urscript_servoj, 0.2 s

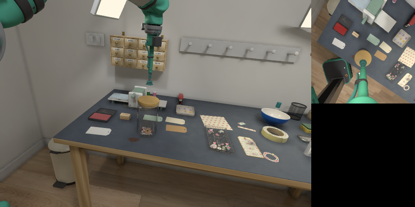R joints 61 43 3 52 -31 100 -91, 399 -600 251, 0 0 -100, 0 -100 0, 40. Torso joints 505. Camera -168 -208 468, 72 -56 -41, -58 -81 8
servoj([1.0568, 0.7419, 0.0494, 0.8990, -0.5347, 1.7407, -1.5926])
rq_move(0)
set_torso([0.505])

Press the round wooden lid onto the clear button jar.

servoj([1.0573, 0.7664, 0.0078, 0.8473, -0.5802, 1.8405, -1.6387])
